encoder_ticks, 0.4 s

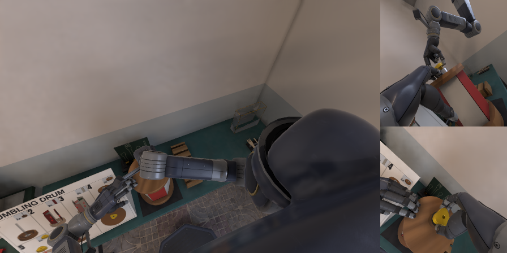R joints 43 24 -93 110 -6 -86 55, 410 -47 279, 0 1 -100, 100 0 0, 39, tips 15 20 124, 25 74 125, 6 73 125, -10 43 56, -22 42 50. L joints 4 8 15 54 84 -97 -119, 386 58 194, 14 -79 -60, -10 59 -80, 96, tips 15 12 123, 21 -105 124, 4 -106 125, -12 -107 122, -28 -104 102. Torso joints 793. Base. Camera 93 -42 886, 50 -34 -79, -56 -83 0
2537,2319,987,3305,1981,1070,2670,39,15,20,124,25,74,125,6,73,125,-10,43,56,-22,42,50,2096,2134,2217,2662,3007,940,690,96,15,12,123,21,-105,124,4,-106,125,-12,-107,122,-28,-104,102,793,0,0,2048

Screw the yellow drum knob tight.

2234,2331,1199,3210,1893,840,2986,23,16,31,122,23,66,124,6,68,124,-10,43,56,-22,42,50,2095,2132,2215,2661,2996,951,690,88,15,12,123,21,-91,127,3,-98,127,-12,-107,122,-28,-104,102,793,0,0,2048
